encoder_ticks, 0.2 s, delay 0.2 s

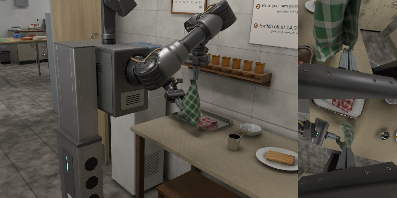R joints 126 14 -112 99 -69 32 148, 511 -103 335, 0 5 -100, 46 -89 -4, 1. L joints 70 24 -82 94 -44 18 55, 483 -45 151, -21 -82 -53, -97 23 2, 2. Torso joints 706. Base. Camera -636 -1086 689, 61 73 -31, 77 -64 2
3481,2210,776,3178,1261,2416,3726,1,2842,2325,1111,3114,1546,2252,2676,2,706,0,0,2048

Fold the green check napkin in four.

3467,2211,811,3216,1281,2395,3768,0,2910,2387,1109,3228,1449,2193,2768,1,706,0,0,2048
